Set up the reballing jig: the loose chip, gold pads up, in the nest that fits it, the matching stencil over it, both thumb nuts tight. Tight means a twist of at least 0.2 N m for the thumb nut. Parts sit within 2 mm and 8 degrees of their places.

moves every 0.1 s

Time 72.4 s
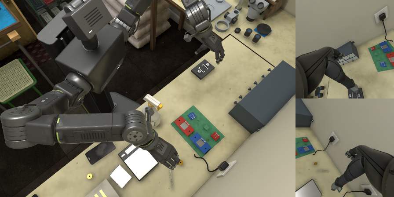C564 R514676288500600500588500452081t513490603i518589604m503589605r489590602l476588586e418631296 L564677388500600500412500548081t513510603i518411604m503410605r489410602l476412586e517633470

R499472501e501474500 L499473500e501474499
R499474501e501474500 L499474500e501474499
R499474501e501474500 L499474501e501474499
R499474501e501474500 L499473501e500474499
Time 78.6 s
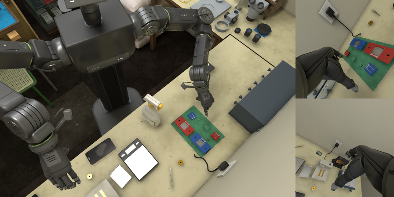C564 R446654274500600500544500410081t513490603i518589604m503589605r489590602l476588586e372606336 L569740357510599504459500591061t513511603i513411604m505463562r492466556l482468550e566687451

L478539497495481510500
L486523498496488506500e491521496
L492511499498494503500
hold
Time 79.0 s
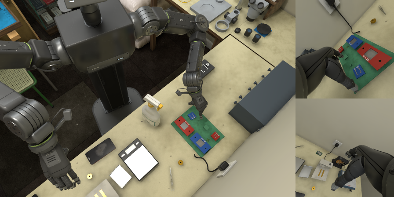C564 R446654273500600500544500410081t513490603i518589604m503589605r489590602l476588586e372606336 L563751355500600500443500582061t513511603i513411604m505463562r492466556l482468550e562697449

hold
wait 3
L499498501
L499498502
hold
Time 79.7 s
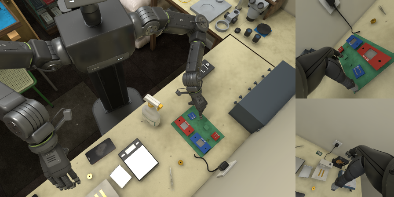C564 R446654273500600500544500410081t513490603i518589604m503589605r489590602l476588586e372606336 L563751356500600500443500582061t513511603i513411604m505463562r492466556l482468550e562697449

L499499501
hold
hold
L499503500t500495501i500505501
L499507500500501500500t500491500i500510498
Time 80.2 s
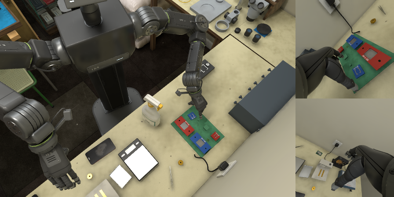C564 R446654273500600500544500410081t513490603i518589604m503589605r489590602l476588586e372606336 L563751356500600500443500582057t513508604i513414605m505463562r492466556l482468550e562697449

L497512499500502500500t500489496i500511496
L496515498500503500500t500487490i500512489
L497516498t500488487i500510488
L498516499500502500500t500489497i500507499m500500499r500500499l500499499
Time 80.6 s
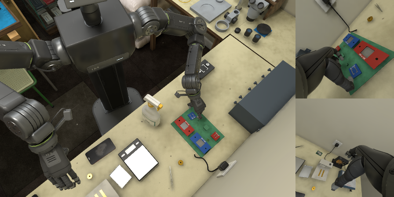C564 R446654273500600500544500410081t513490603i518589604m503589605r489590602l476588586e372606336 L562756355500600500445500584033t513492594i513430594m505463562r492466556l482468550e561700449

L498514499500502500500t499501499i499499499m499500500r500500499l500499500
L498511499t500499498i500500499m500500501r500500501
L499506500t500493498i501510495m500500499r500500499l500500499
Lt502480496i503520493m501500497r500500497l500500498
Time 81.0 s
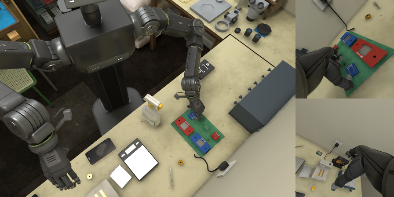C564 R446654273500600500544500410081t513490603i518589604m503589605r489590602l476588586e372606336 L562760354500600500447500585026t513487593i513435593m505463562r492466555l482467549e560702448

Lt500502498i500499498m501500500r500500501l500501500
Lt500506497m500500501r500500501l500500501
hold
hold
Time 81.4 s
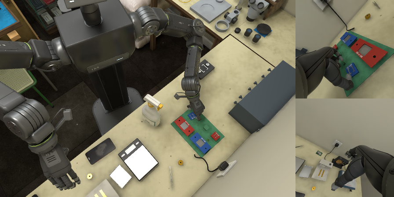C564 R446654274500600500544500410081t513490603i518589604m503589605r489590602l476588586e372606336 L562760354500600500447500585029t513489591i513432591m505463562r492466555l482467550e559702448

hold
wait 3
L499503500
L499506501
L499510501
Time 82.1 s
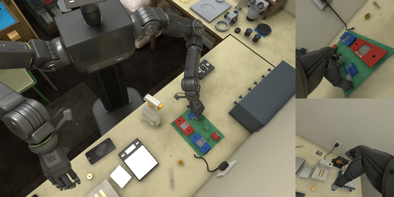C564 R446654273500600500544500410081t513490603i518589604m503589605r489590602l476588586e372606336 L562762354500600500447500585030t513490591i513431591m505463562r492466555l482467550e559703448

L500512502500501500500
L500513502
L499513502
L499512501
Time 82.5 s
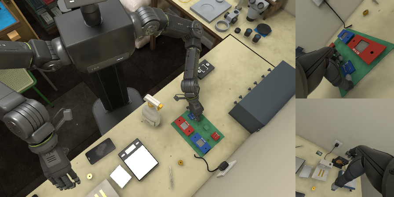C564 R446654274500600500544500410081t513490603i518589604m503589605r489590602l476588586e372606336 L562766355500600500447500585030t513490591i513431591m505463562r492466555l482467550e558705448

L499511501
hold
hold
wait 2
Lt500495500i500505500
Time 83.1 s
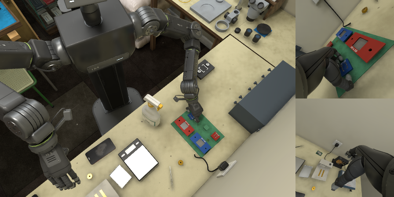C564 R446654273500600500544500410081t513490603i518589604m503589605r489590602l476588586e372606336 L562769355500600500447500585030t513490591i513431591m505463562r492466555l482467550e557706448

hold
hold
Lt501497500i501505500
Lt501498500i501505500
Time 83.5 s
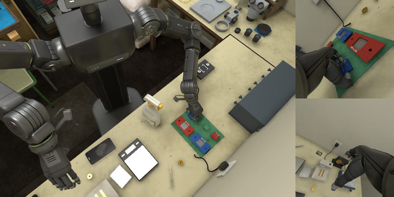C564 R446654273500600500544500410081t513490603i518589604m503589605r489590602l476588586e372606336 L562769355500600500447500585023t513485591i513436591m505463562r492466555l482467550e557706448

Li501505500
Lt500501500i499500500
Lt499500499i500502499
L500500501t500496499i501504498m500500498r500500498l501500498
Lt500494499i501507498m500500497
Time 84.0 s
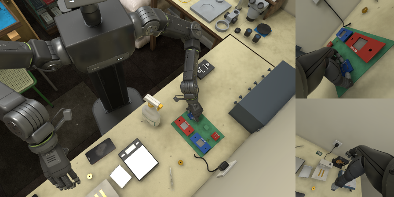C564 R446654273500600500544500410081t513490603i518589604m503589605r489590602l476588586e372606336 L562769355500600500447500585021t513485590i514440591m505463562r492466555l482467550e557706448

Lt500496500i501505499r500500497
Lt500496499m500500497l500500498
Lt500495499i500506499m500500497r500500498l500500498
Lt501494498i501507498r500500498
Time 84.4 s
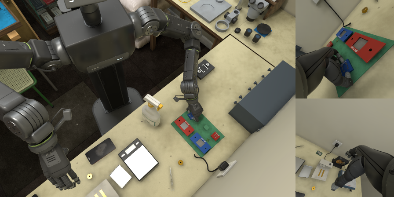C564 R446654274500600500544500410081t513490603i518589604m503589605r489590602l476588586e372606336 L562768355500600500447500585020t514484591i514440591m505463558r492466552l482467547e557706448

Lt500493498i501508498m500500497r500500498l500500498
hold
L499499501m500500498r500500498l500499498
L499497501m500500498r500500498
L499495501
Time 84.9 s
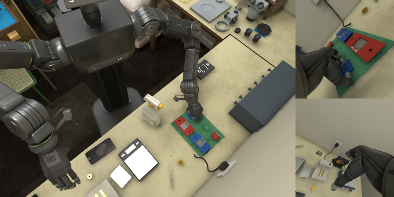C564 R446654273500600500544500410081t513490603i518589604m503589605r489590602l476588586e372606336 L562768355500600500447500585019t514483591i514440592m505463555r492467549l482466544e557706448

L500493501
L499491501m500499499r500499499l500499499
L499489501
L498490500
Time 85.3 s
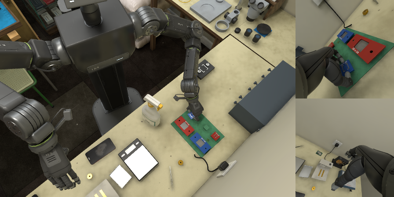C564 R446654274500600500544500410081t513490603i518589604m503589605r489590602l476588586e372606336 L562766355500600500447500585020t514483591i514440592m505463553r492466548l482465544e558705448

L499493500
Lr500499499
hold
hold
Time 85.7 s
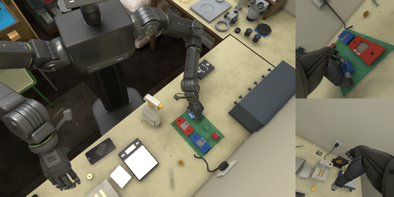C564 R446654273500600500544500410081t513490603i518589604m503589605r489590602l476588586e372606336 L562764355500600500447500585020t514483591i514440592m505462553r492465547l482465543e558704448

L500496501
L501493502
L502490505500499500500
L502489508
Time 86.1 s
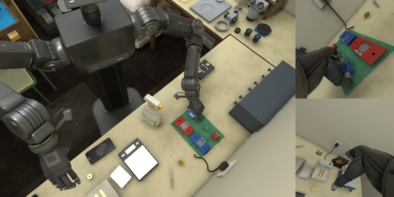C564 R446654273500600500544500410081t513490603i518589604m503589605r489590602l476588586e372606336 L562762356500600500447500585020t514483591i514440592m505462553r492465547l482465543e559703449

L503489511
L503491513500499500500
L504493514
L503495513
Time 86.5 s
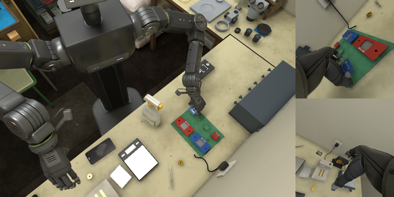C564 R446654274500600500544500410081t513490603i518589604m503589605r489590602l476588586e372606336 L563759360500600500446500584020t514483591i514440592m505462553r492465547l482465543e561697452

L501496509
hold
L500499502
hold
hold
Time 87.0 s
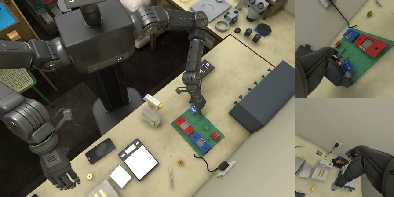C564 R446654273500600500544500410081t513490603i518589604m503589605r489590602l476588586e372606336 L564758361500600500446500584020t514483591i514440592m505462553r492465547l482465543e562694453

L501498507
L503497512500499500500
L504495517e508474508
L505494520500498500500
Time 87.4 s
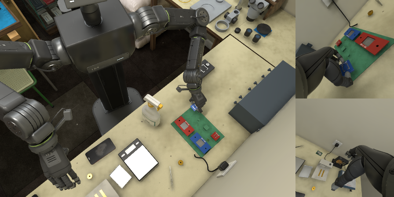C564 R446654274500600500544500410081t513490603i518589604m503589605r489590602l476588586e372606336 L565758364500600500445500584020t514483591i514440592m505462553r492465547l482465543e563690455

L506493523
L506492525e509458507
L506492527500499500500
L506493529
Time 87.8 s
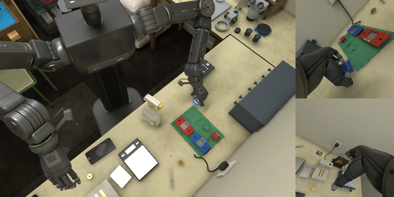C564 R446654273500600500544500410081t513490603i518589604m503589605r489590602l476588586e372606336 L567755373500600500444500583020t514483591i514440592m505462553r492465547l482465543e565677459

L508493532500498500500
L510493535e464514542
L511493537501497499500e460515541
L510493537e458515537
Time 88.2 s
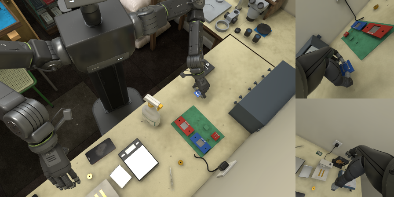C564 R446653274500600500544500410081t513490603i518589604m503589605r489590602l476588586e372605336 L570753382499600499443500582020t514483591i514440592m505462553r492465547l482465543e554680473

L511494536501498499500e459514533
L511494535500498500500e461512528
L510495535500497500500e462512525
L509495535e462512521
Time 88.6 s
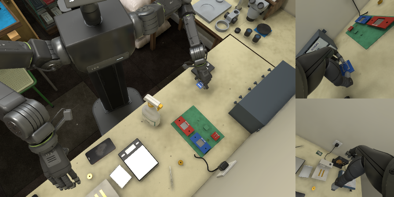C564 R446654273500600500544500410081t513490603i518589604m503589605r489590602l476588586e372606336 L575751396499600500440500580020t514483591i514440592m505462553r492465547l482465543e540685483

L508495536500498499500e461512518
L509495536500498499500e462511515
L509495536500497500500e464511512
L510496535e468509509
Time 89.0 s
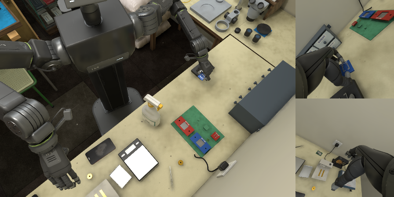C564 R446654274500600500544500410081t513490603i518589604m503589605r489590602l476588586e372606336 L578750408500600500438500578020t514483591i514440592m505462553r492465547l482465543e527689489

L510496533500497500500e473507507
L509497531e477505505
L508498530501498500500e479505504
L506497528501498500500e480507503
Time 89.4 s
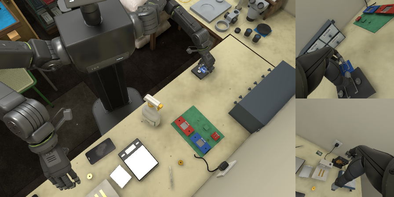C564 R446654274500600500544500410081t513490603i518589604m503589605r489590602l476588586e372605336 L581749418500600499436500577020t514483591i514440592m505462553r492465547l482465543e518691492

L506497526e481510501
L506497524500498500500e483512499
L506498521e486511498
L505500518
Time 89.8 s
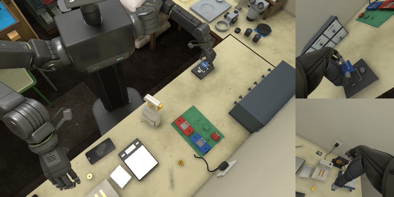C564 R446654274500600500544500410081t513490603i518589604m503589605r489590602l476588586e372606336 L584748428500600500434500575020t514483591i514440592m505462553r492465547l482465543e512694492

L504501512e494506499
hold
L500500502
hold
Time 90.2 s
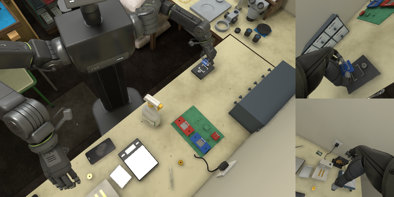C564 R446654274500600500544500410081t513490603i518589604m503589605r489590602l476588586e372606336 L585748431500600500434500575020t514483591i514440592m505462553r492465547l482465543e511696491

L499499500500499499500
hold
hold
L499499501500500500500
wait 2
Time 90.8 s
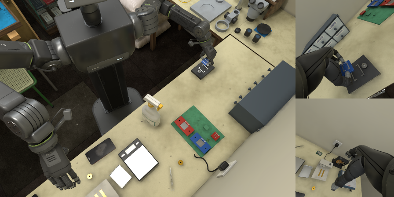C564 R446654274500600500544500410081t513490603i518589604m503589605r489590602l476588586e372606336 L585748431500600500434500575020t514483591i514440592m505462553r492465547l482465543e510696491

L500504500
L500508500e498511495
L499513500500501500500e494519490
L499515500e491525487
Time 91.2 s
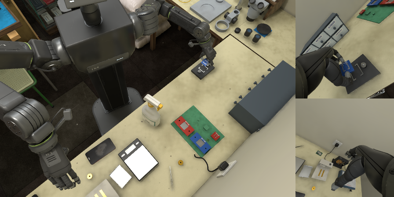C564 R446654274500600500544500410081t513490603i518589604m503589605r489590602l476588586e372606336 L585750431500600500434500575020t514483591i514440592m505462553r492465547l482465543e510699490

L500517500e492526485
L501518500500501500500e493527483
L500518500e493526483
L499518499
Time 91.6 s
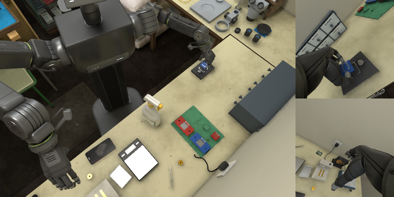C564 R446654274500600500544500410081t513490603i518589604m503589605r489590602l476588586e372606336 L585757431500600500435500576020t514483591i514440592m505462553r492465547l482465543e507708484

L499516499
L500512499
L500507500500501500500
hold
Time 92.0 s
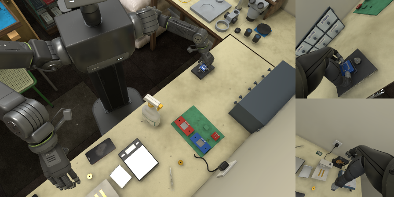C564 R446654274500600500544500410081t513490603i518589604m503589605r489590602l476588586e372606336 L585761431500600500435500576020t514483591i514440592m505462553r492465547l482465543e506711482

hold
hold
L500501501500499500500
hold
L500502501
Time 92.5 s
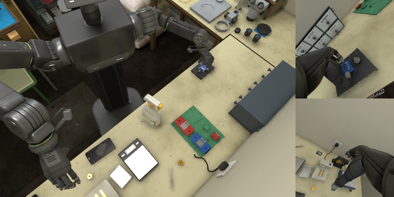C564 R446654274500600500544500410081t513490603i518589604m503589605r489590602l476588586e372606336 L585762431500600500435500576020t514483591i514440592m505462553r492465547l482465543e506711482

L500502501
L500502500
L500502500
hold
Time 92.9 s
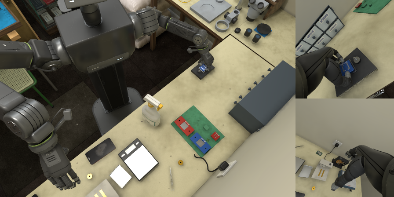C564 R446654274500600500544500410081t513490603i518589604m503589605r489590602l476588586e372606336 L586763431500600500435500576020t514483591i514440592m505462553r492465547l482465543e506712482

hold
hold
hold
L499500501
L499501501
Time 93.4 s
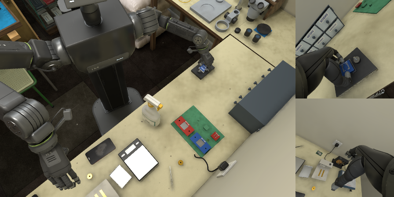C564 R446654274500600500544500410081t513490603i518589604m503589605r489590602l476588586e372606336 L586763431500600500435500576020t514483591i514440592m505462553r492465547l482465543e506712482

L499503500
L499503500
hold
L499502501
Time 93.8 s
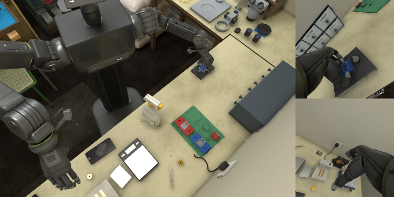C564 R446654274500600500544500410081t513490603i518589604m503589605r489590602l476588586e372606336 L586764431500600500435500576019t514483591i514440592m505462553r492465547l482465543e506712481

L499502501
L499502500
L499502500
hold
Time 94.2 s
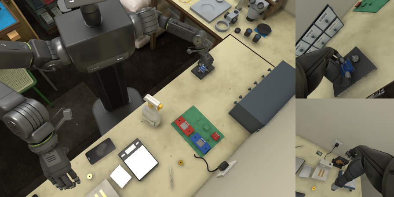C564 R446654274500600500544500410081t513490603i518589604m503589605r489590602l476588586e372606336 L586765431500600500435500576020t514483591i514440592m505462553r492465547l482465543e506712481

hold
Lt500497499i500505498
L499501500t500500501i500501500
Lt500501500i500499500
Lt500502500i500498500
Lt500503500i500497500
L500500500t500504500i500497500
Lt499505500i499494500m500501503r500501503l500500501
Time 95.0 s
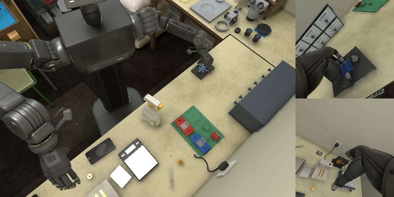C564 R446654274500600500544500410081t513490603i518589604m503589605r489590602l476588586e372606336 L585765430500600500435500576024t513486591i514437592m505462553r492465547l482465543e506712481

Lt499503500m500500505l501502503
Lm500500505r500501506l500502505
Lm500500505l500501502
Lm500500504l500500501
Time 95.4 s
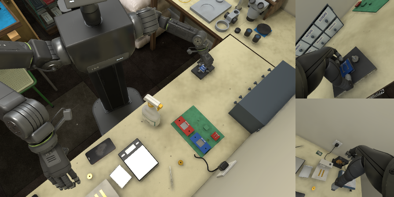C564 R446654274500600500544500410081t513490603i518589604m503589605r489590602l476588586e372606336 L586765430500600500435500576029t512489591i513432592m505463558r492466552l482467547e506712481

Lm500501504r500500503l500500503
L499499501
Ll501501502
Ll500500501
hold
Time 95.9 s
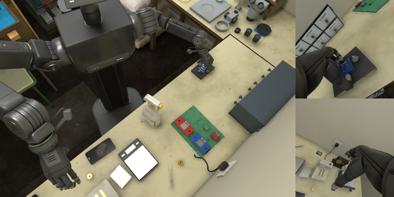C564 R446654274500600500544500410081t513490603i518589604m503589605r489590602l476588586e372606336 L585765431500600500435500576029t512489591i513432592m505464562r492466555l482467550e506712481

L499498500
L500497500
L500495501
L499492501
